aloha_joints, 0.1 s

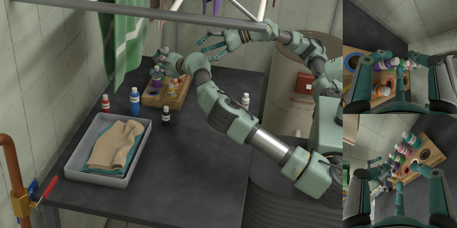R joints 98 82 -68 117 -119 63 10, 540 -383 154, 89 25 -39, -38 -10 -92, 51, tips 0 -33 147, 29 16 147, -29 17 147. L joints 109 -11 -98 57 -129 45 44, 692 -252 131, 75 -53 -39, 32 -22 92, 39, tips 0 27 147, 24 -14 147, -24 -14 147. Torso joints 12. Base. Camera 270 1289 1027, 19 -80 -57, -97 -25 3
[1.907, -0.187, -1.708, 0.992, -2.256, 0.780, 0.775, 0.28, 0.000, 0.027, 0.147, 0.024, -0.014, 0.147, -0.024, -0.014, 0.147, 1.719, 1.423, -1.190, 2.045, -2.070, 1.104, 0.174, 0.36, 0.000, -0.033, 0.147, 0.029, 0.016, 0.147, -0.029, 0.017, 0.147, 0.012, 0.000, 0.000, 0.000]

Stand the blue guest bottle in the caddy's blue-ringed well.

[1.922, -0.176, -1.705, 1.012, -2.252, 0.792, 0.777, 0.30, 0.000, 0.029, 0.147, 0.025, -0.015, 0.147, -0.026, -0.015, 0.147, 1.719, 1.423, -1.190, 2.045, -2.070, 1.104, 0.174, 0.36, 0.000, -0.034, 0.147, 0.029, 0.017, 0.147, -0.029, 0.017, 0.147, 0.012, 0.000, 0.000, 0.000]
